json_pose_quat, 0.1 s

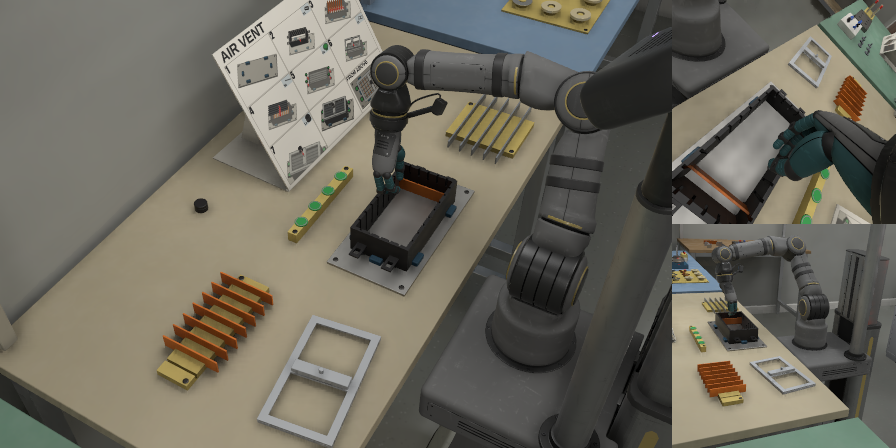R 372 -105 961, -9 -35 -93, -1 94 -35, 12, tips 12 27 104, 20 51 105, 6 52 105. Base. Camera -81 847 1922, 37 -60 -71, -86 -51 -2
{"arm": {"position": [0.372, -0.105, 0.961], "rotation": [0.046, -0.001, -0.983, 0.178], "gripper": 0.012, "thumb": [0.012, 0.027, 0.104], "index": [0.020, 0.051, 0.105], "middle": [0.006, 0.052, 0.105]}, "base": [0.000, 0.000, 0.000]}

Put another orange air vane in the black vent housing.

{"arm": {"position": [0.393, -0.034, 0.961], "rotation": [0.038, -0.001, -0.988, 0.149], "gripper": 0.013, "thumb": [0.012, 0.026, 0.104], "index": [0.020, 0.052, 0.105], "middle": [0.006, 0.053, 0.105]}}
